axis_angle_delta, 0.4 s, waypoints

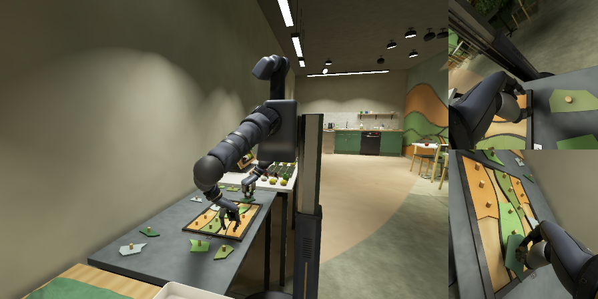R 234 -186 880, 6 -2 -100, 73 68 4, 2, tips 15 34 124, 16 58 126, 7 44 65, -10 41 58, -21 40 52. L 207 218 874, -1 0 -100, 91 40 -1, 18, tips 15 -24 125, 15 -71 126, 6 -43 72, -10 -40 64, -22 -40 57. Base. Camera -122 1165 1354, 35 -93 -14, -94 -35 0

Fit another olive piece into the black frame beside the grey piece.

right position: -3.0 7.4 -1.8; rotation: -0.08 -0.13 0.99 27.1; gripper: 0.0; thumb: 0.1 0.7 -0.2; index: 0.1 -0.7 -0.2; middle: 0.0 0.0 0.0; ring: -0.1 0.2 -0.1; little: 0.0 0.0 0.0
left position: -0.5 8.1 -0.9; rotation: 0.00 -0.01 1.00 24.5; gripper: 1.8; thumb: 0.0 0.0 0.0; index: 0.0 0.0 0.0; middle: 0.0 0.0 0.2; ring: 0.0 0.0 0.1; little: 0.0 0.0 0.1
base: 0.0 0.0 0.1
